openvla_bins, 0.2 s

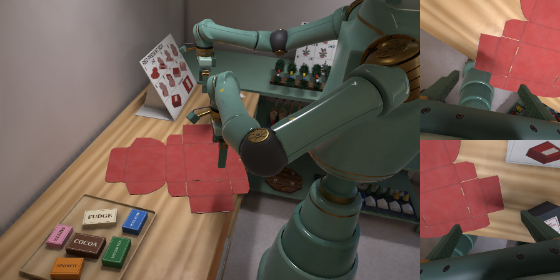R -28 -226 1352, -5 85 53, -12 -53 84, 110. L 26 32 993, -5 80 60, -12 -60 79, 110. Base. Camera 1597, 5 -82 -56

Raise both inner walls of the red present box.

127 140 136 128 128 128 255 127 140 136 128 128 128 255 128 128 128
